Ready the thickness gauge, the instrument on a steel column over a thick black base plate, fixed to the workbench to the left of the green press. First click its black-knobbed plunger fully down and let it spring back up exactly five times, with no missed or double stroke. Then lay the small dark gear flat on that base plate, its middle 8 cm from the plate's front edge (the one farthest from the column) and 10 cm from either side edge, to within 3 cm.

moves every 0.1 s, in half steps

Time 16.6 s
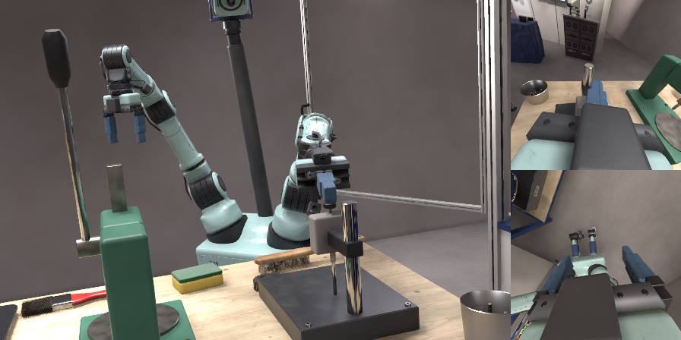C509 R408537639500600500414500550094e423517701 L528550478500517401400500500000e536538611

L500424510
L494416518506498500500
L484422530514496500514
L465460551526490500510
L451506571534486503527
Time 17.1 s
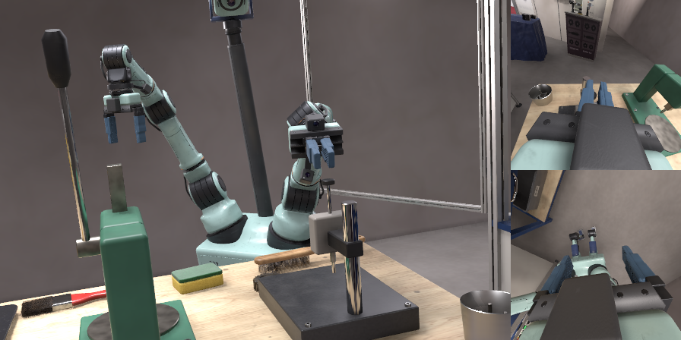C509 R409537639500600500413500550094e423517701 L526535483503523403400500497010e537537612

L445554583540482503500
L447586585542482503538
L449608581544482505500
L449618579542482505518
L451622577540482507500
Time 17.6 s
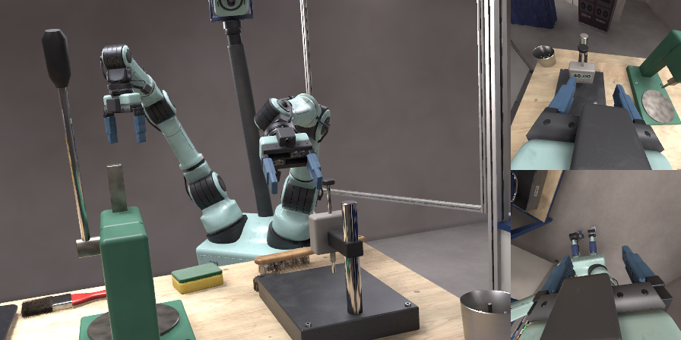C509 R409537639500600500413500550094e423517701 L514551499512550414401500486075e534530619

L451624575538482507511
L453624573536484507500
L453624571534484507506
L457618567530486506500
L459608561526488506500
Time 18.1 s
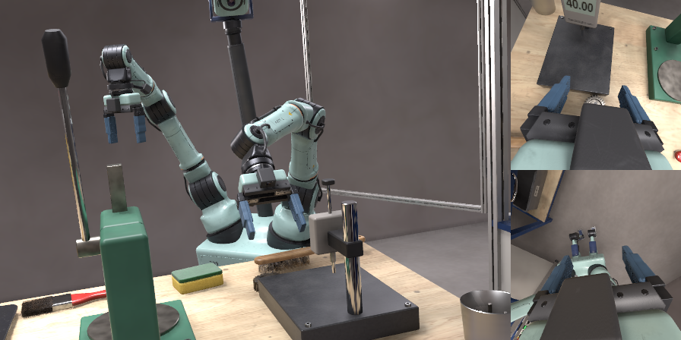C509 R409537639500600500413500550094e423517701 L505574513518568429403500475092e531529619

L469588548520492506500
L477564536514494504500
L488538520
hold
L498506504502500500500
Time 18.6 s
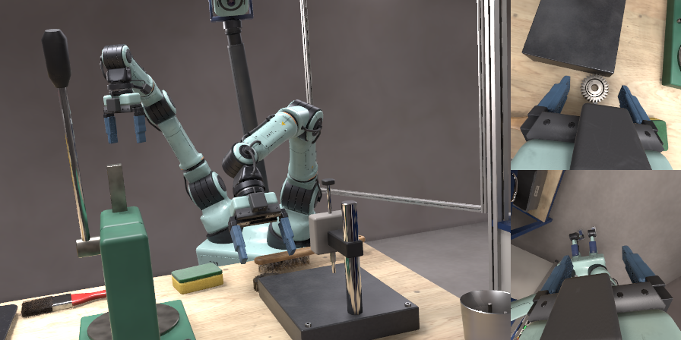C509 R408537639500600500413500550094e423517701 L500589521519576438405500470092e529530618

hold
hold
hold
L500518492
L502538488
L502556486
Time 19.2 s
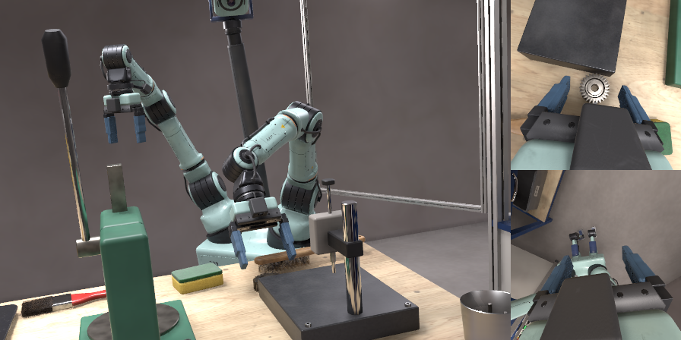C509 R408537639500600500413500550094e423517701 L500593520519576439405500470092e529531617

L502560490
L500550496
L500536498
L498522502
hold
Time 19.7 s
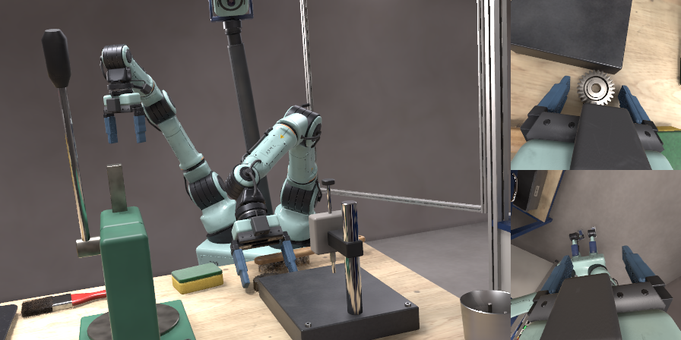C509 R409537639500600500413500550094e423517701 L500601519519576439405500470092e528533615

hold
L500500500500500500466
hold
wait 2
L502498500
L502486502
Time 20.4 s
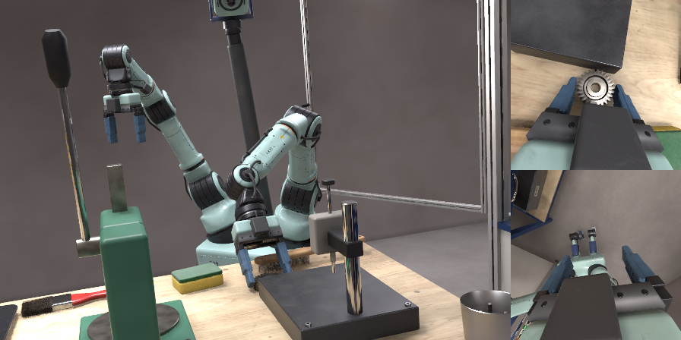C509 R408537639500600500413500550094e423517701 L500601519519576439405500470069e528533615

L502470504
L500442510
L498420514
L498412518
L500422516
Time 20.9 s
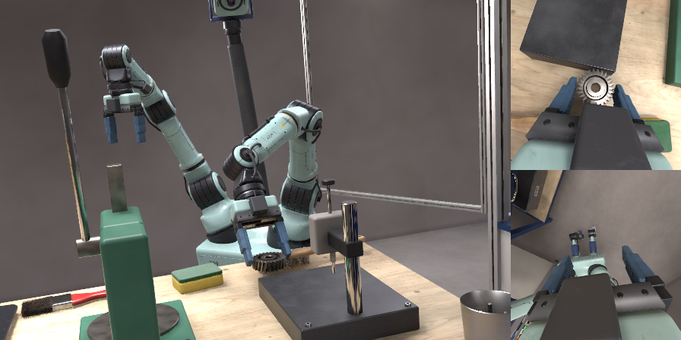C509 R408537639500600500413500550094e423517701 L500589522519577439405500470069e529530618

L500448512
L500472506
hold
hold
hold
hold
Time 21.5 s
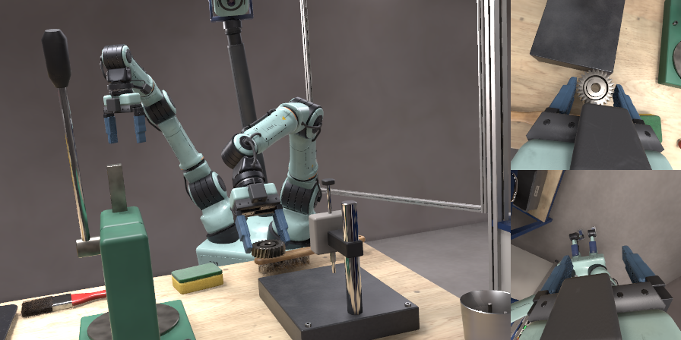C509 R409537639500600500413500550094e423517701 L500584522519577439405500470069e530528620

L512494488
L526492470
L551490441e510526472
L571490419
L588494401
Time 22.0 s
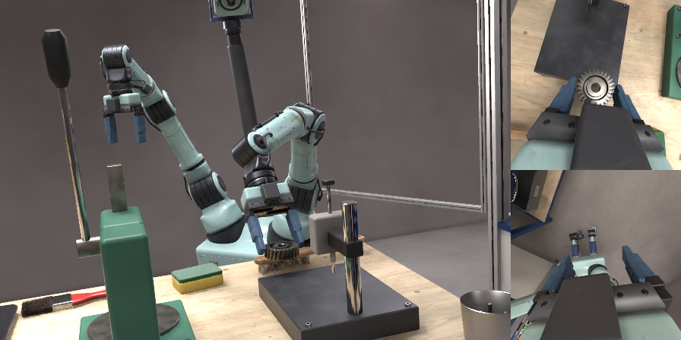C509 R408537639500600500413500550094e423517701 L508583513519577439405500470069e531532616

L592500395
L584514405
L569528419
L545536443
L527540464
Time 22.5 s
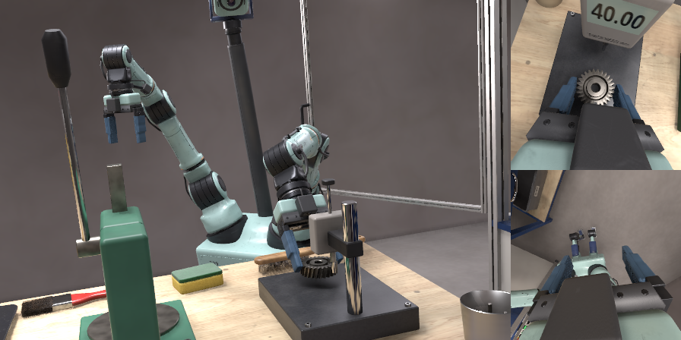C509 R409537638500600500413500550094e423517702 L523588496519577439405500470069e531546605

L510532482
L504524492
hold
hold
hold
L500502500500500500504
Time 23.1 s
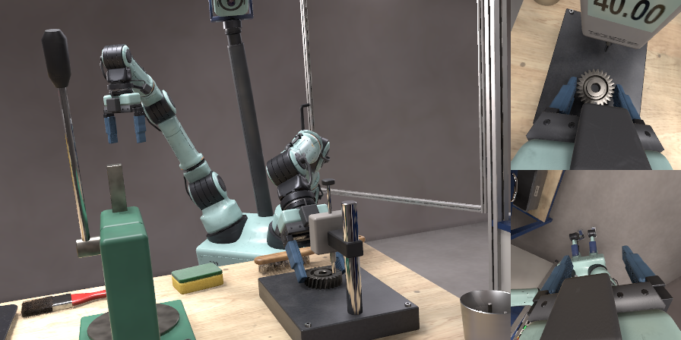C509 R408537639500600500413500550094e423517701 L524591494519576438405500470069e531549603

L500504500500500500525
hold
hold
hold
L500496500
L498486504
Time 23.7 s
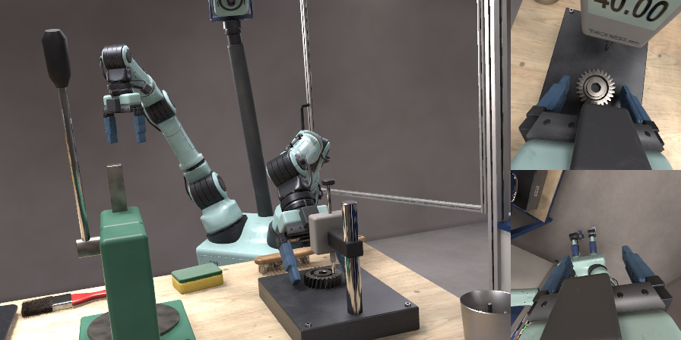C509 R409537639500600500413500550094e423517701 L524592494519576438405500470094e531549603

L496470512
L490446528
L485426546
L481414564
L479416576
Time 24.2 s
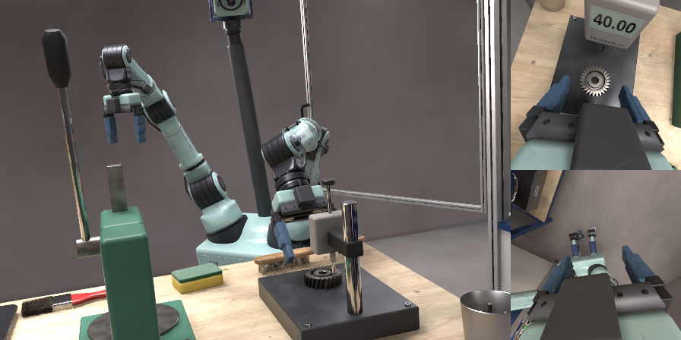C509 R409537639500600500413500550094e423517701 L522581500519576438405500470094e532541608

L477424580
L477434574
L481448560
L487464544
L494480526
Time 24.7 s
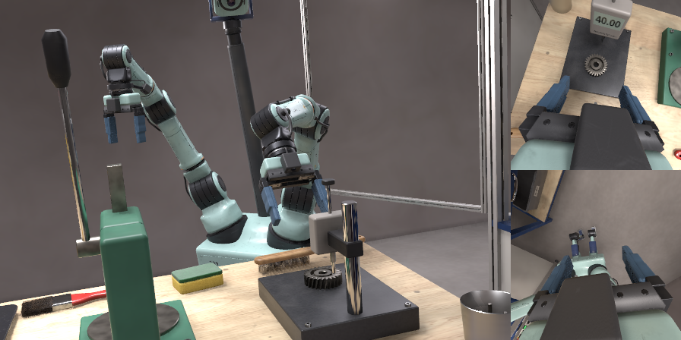C509 R408537639500600500413500550094e423517701 L518568514519576438405500470094e534529620

hold
hold
hold
hold
hold
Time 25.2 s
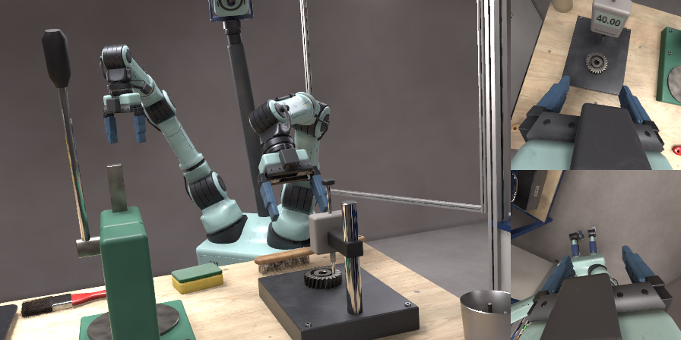C509 R408537639500600500413500550094e423517701 L517567516519576438405500470094e535528621

hold
hold
hold
hold
hold
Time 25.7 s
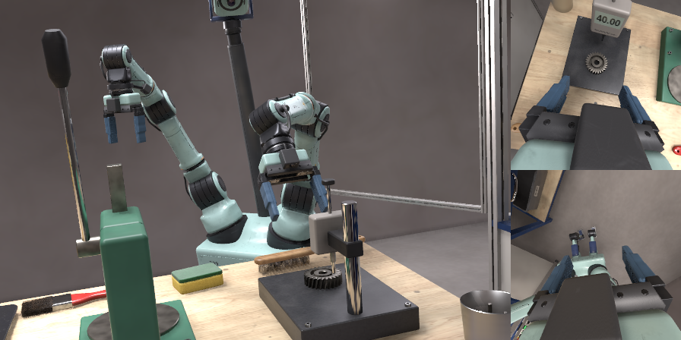C509 R408537639500600500413500550094e423517701 L517567516519576438405500470094e535528621

done
